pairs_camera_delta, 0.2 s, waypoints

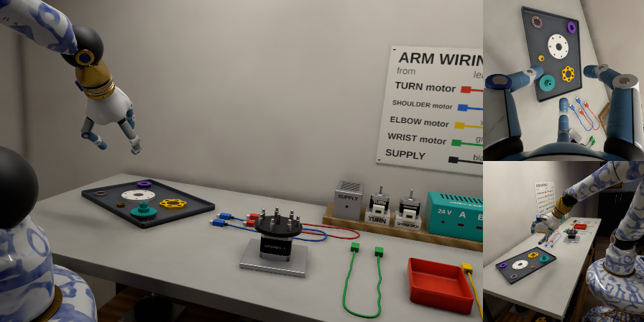R -270 -49 900, 5 61 79, 95 -26 14, 71, tips 0 -44 145, 37 21 144, -38 22 145. Base. Camera 346, 6 -98 -21

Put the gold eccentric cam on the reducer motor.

position x=-2 y=+6 z=+5 rotation rx=-3.1 ry=-3.9 rz=-4.1 grip=-22 thumb thumb_x=+0 thumb_y=+12 thumb_z=-11 index index_x=-12 index_y=-7 index_z=-12 middle middle_x=+11 middle_y=-7 middle_z=-12
